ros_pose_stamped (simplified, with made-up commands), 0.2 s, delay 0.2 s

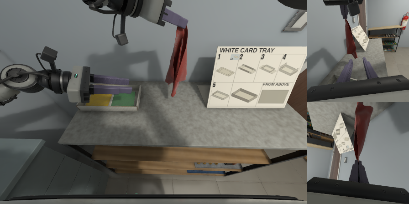R 566 -93 1266, 51 -79 -35, 85 52 5, 2. L 452 98 1098, 32 -88 -35, -94 -34 0, 40. Base. Head 0 49. Camera 148 0 1352, 66 0 -75, 0 -100 0
right_pose: {position: {x: 0.5657, y: -0.0932, z: 1.2661}, orientation: {x: 0.415, y: 0.709, z: -0.259, w: 0.508}}
right_gripper: {position: 0.0018}
left_pose: {position: {x: 0.4524, y: 0.0983, z: 1.0977}, orientation: {x: 0.671, y: -0.472, z: 0.468, w: 0.328}}
left_gripper: {position: 0.0401}
base: {forward: 0.0000, left: 0.0000, turn_left: 0.000}
head: {pan: 0.000, tilt: 0.848}

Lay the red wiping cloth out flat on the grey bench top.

right_pose: {position: {x: 0.5657, y: -0.0931, z: 1.2662}, orientation: {x: 0.415, y: 0.708, z: -0.259, w: 0.508}}
right_gripper: {position: 0.0004}
left_pose: {position: {x: 0.4490, y: 0.0931, z: 1.0899}, orientation: {x: 0.680, y: -0.471, z: 0.469, w: 0.311}}
